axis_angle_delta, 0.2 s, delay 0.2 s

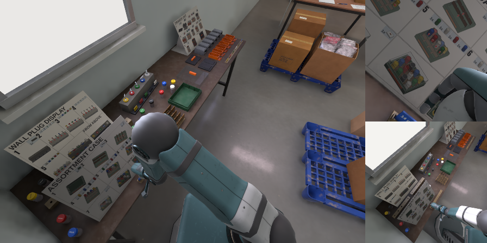R 220 455 64, 4 9 -100, 36 93 10, 10, tips 15 29 124, 15 64 125, 7 44 74. Base. Camera 11 189 910, 56 12 -82, 21 -98 0

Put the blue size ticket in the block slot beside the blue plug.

position: -0.1 0.5 -1.3; rotation: 0.39 0.58 0.72 0.2; gripper: 1.0; thumb: 0.0 0.0 0.0; index: 0.0 0.0 0.0; middle: 0.0 0.0 0.0
base: 0.0 0.0 0.0
